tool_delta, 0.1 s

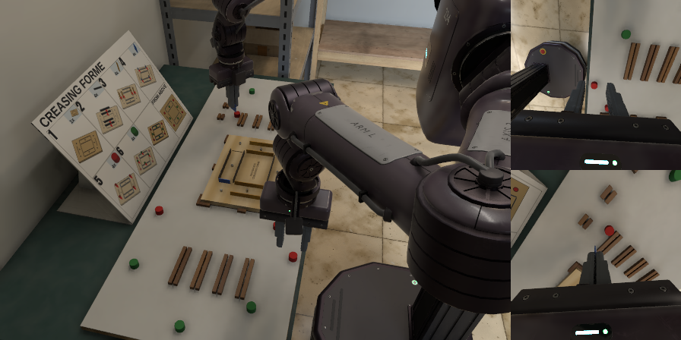R -65 644 975, 0 100 0, 82 0 58, 1. L 63 597 458, 0 100 0, -98 0 22, 32. Base. Camera 733, 0 68 73, 100 0 0

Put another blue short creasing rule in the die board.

R478488500500500483499 L500500500 B500500500
